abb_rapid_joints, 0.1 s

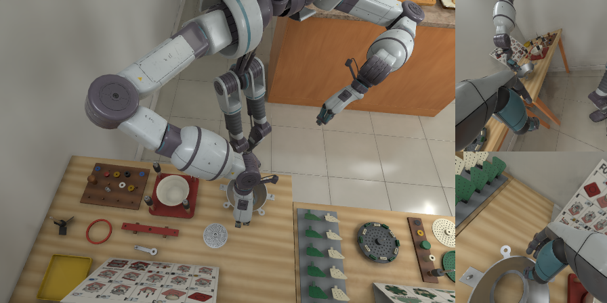R joints -43 103 22 123 53 -62 108, 472 -459 85, -18 22 -96, 61 -74 -29, 32, tips 21 32 154, 34 84 155, 9 84 154. L joints 77 52 -75 133 85 -60 -15, 414 23 225, -2 -2 -100, 2 100 -2, 23, tips 21 -28 153, 22 -88 154, 9 -54 93. Torso joints 544. Base. Camera 663 -740 1113, -37 34 -87, 63 78 3
T_ROB_R: MoveAbsJ [-43.4,103.3,22.0,123.0,53.3,-61.7,108.4], vmax, fine, tool0;
T_ROB_R: g_MoveTo 32.0;
T_ROB_R: Set_thumb [21.2,32.0,153.6];
T_ROB_R: Set_index [33.9,84.4,155.0];
T_ROB_R: Set_middle [8.7,84.4,154.4];
T_ROB_L: MoveAbsJ [76.6,51.8,-74.9,133.0,85.0,-59.8,-14.7], vmax, fine, tool0;
T_ROB_L: g_MoveTo 23.1;
T_ROB_L: Set_thumb [21.5,-27.9,153.0];
T_ROB_L: Set_index [22.1,-88.5,154.2];
T_ROB_L: Set_middle [8.6,-54.3,92.9];
Set_torso [543.8];
Set_base [0.0,0.0,0.0];

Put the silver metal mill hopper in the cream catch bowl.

T_ROB_R: MoveAbsJ [-48.1,106.0,22.2,122.7,50.2,-59.1,113.5], vmax, fine, tool0;
T_ROB_R: g_MoveTo 31.9;
T_ROB_R: Set_thumb [21.1,31.8,153.6];
T_ROB_R: Set_index [33.9,83.9,154.7];
T_ROB_R: Set_middle [9.5,84.2,155.1];
T_ROB_L: g_MoveTo 23.3;
T_ROB_L: Set_thumb [21.3,-27.6,153.1];
T_ROB_L: Set_index [21.8,-88.5,154.2];
T_ROB_L: Set_middle [8.5,-54.2,92.6];
